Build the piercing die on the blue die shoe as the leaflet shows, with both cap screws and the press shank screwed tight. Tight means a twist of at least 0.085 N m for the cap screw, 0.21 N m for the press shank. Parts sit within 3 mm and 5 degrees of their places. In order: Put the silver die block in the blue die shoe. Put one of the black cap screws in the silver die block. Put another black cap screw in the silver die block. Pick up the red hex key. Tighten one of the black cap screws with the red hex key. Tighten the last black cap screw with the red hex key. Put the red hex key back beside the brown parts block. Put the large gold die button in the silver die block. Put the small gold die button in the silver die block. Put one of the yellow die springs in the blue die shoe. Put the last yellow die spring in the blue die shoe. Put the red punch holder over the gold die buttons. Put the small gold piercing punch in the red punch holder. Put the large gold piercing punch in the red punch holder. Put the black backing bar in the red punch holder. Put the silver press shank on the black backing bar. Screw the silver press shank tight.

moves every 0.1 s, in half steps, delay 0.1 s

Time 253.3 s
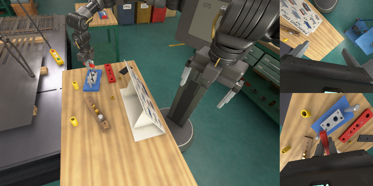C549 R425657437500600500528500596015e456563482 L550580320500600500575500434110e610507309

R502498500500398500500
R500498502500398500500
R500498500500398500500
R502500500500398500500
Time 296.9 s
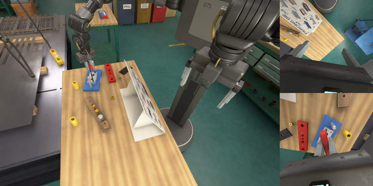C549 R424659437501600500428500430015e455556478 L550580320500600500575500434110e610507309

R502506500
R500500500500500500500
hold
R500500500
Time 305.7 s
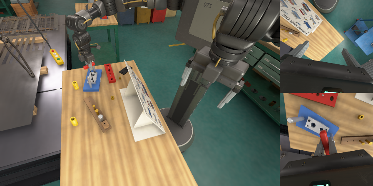C549 R425660437500600500573500432015e458574483 L550580320500600500575500434110e610507309

hold
hold
hold
R500506500
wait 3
R500504500500502500500
R500504500500504500500
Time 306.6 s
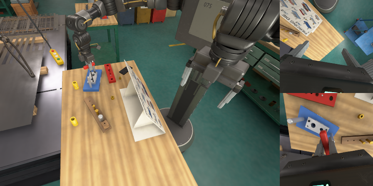C549 R425660437500600500572500430015e458574483 L550580320500600500575500434110e610506309

hold
R500506502498504500500
hold
R500504502
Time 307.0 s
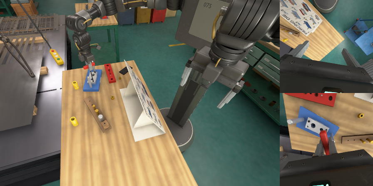C549 R425660437500600500570500429015e458574483 L550580320500600500575500434110e610507309

hold
hold
hold
hold
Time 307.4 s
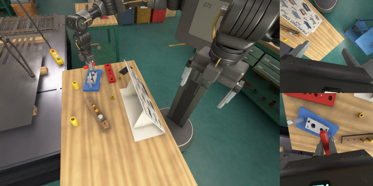C549 R425660437500600499570500428015e458574484 L550580320500600500575500434110e610507309

hold
R500504498502502500500
R500504498502504500500
hold
R500506500500504500500
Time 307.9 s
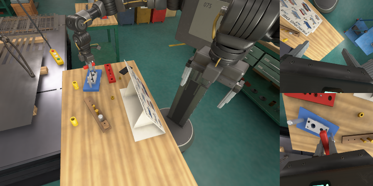C549 R425660437500600501569501427015e458574483 L550580320500600500575500434110e610506309

hold
R500504500
hold
hold
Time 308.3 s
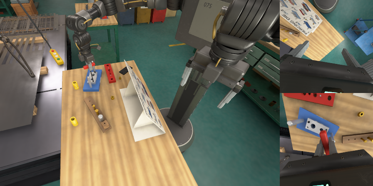C549 R425660437499600501568501426015e458574483 L550580320500600500575500434110e610506309

hold
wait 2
R498504502498502498500
hold
R500506500500504500500
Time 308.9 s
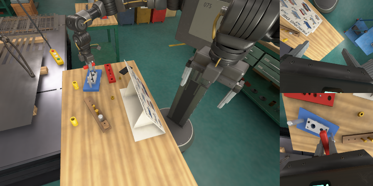C549 R425660437500600500567500426015e458574483 L550580320500600500575500434110e610507309

R500506500500504500500
R498504500
hold
hold
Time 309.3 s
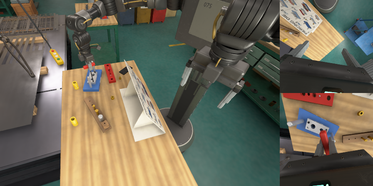C549 R425660437500600500566500425015e458574483 L550580320500600500575500434110e610506309

hold
hold
hold
R502504500500502502500
R502506500500504502500
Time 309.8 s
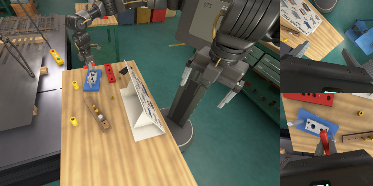C549 R425660437501600500566500425015e458574483 L550580320500600500575500434110e610507309

R500506500500504500500
R500504500500504500500
hold
hold
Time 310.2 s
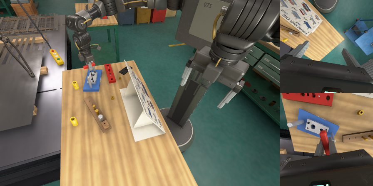C549 R425660437500600500564500423015e458574483 L550580320500600500575500434110e610506309

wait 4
R500506500500502500500
R500504500500504500500
R500504500500506500500
hold
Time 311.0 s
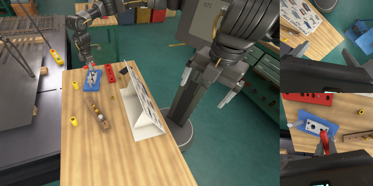C549 R425660437500600500563501423015e458574483 L550580320500600500575500434110e610506309

hold
hold
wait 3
R500504500500494500500
R500502500500488500500
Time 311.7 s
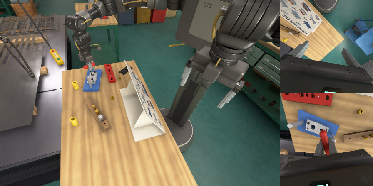C549 R425660437500600500563500422015e458575483 L550580320500600500575500434110e610506309

R500498500500488500500e498488502
R500492500
R500484498
R500478498500498500500e496480501
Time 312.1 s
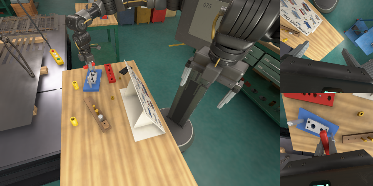C549 R425659437500600500567500426015e458573483 L550580320500600500575500434110e610507309

R500480500
R500484500
hold
R500496500
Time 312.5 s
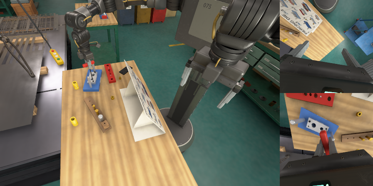C549 R425656437500600500568500427015e457570484 L550580320500600500575500434110e610507309

hold
hold
hold
R502500502500492500500e500486502
R501500504500484500500
